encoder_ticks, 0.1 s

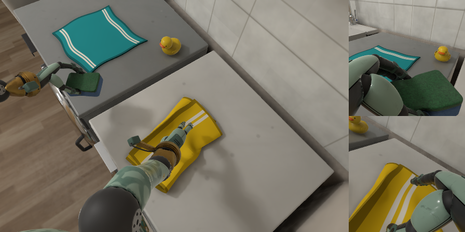R joints 155 -12 -4 130 8 18 45, 433 -184 68, 28 26 -93, 77 -64 5, 81, tips 13 12 104, 19 101 99, 4 114 97. L joints 131 34 33 91 -11 -5 15, 535 101 130, 14 -73 -67, -99 -16 -4, 49, tips 13 -6 104, 18 -68 106, 4 -69 105. Torso joints 619. Camera 191 -200 710, 44 2 -90, 15 -99 6
3808,1913,2002,3527,2134,2254,2562,81,13,12,104,19,101,99,4,114,97,3534,2440,2419,3082,1920,1988,2222,49,13,-6,104,18,-68,106,4,-69,105,619

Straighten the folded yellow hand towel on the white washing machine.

3806,1914,2002,3525,2133,2254,2561,81,13,12,104,19,104,96,4,114,97,3531,2436,2422,3074,1921,1985,2223,35,13,-11,104,18,-66,106,4,-67,105,619
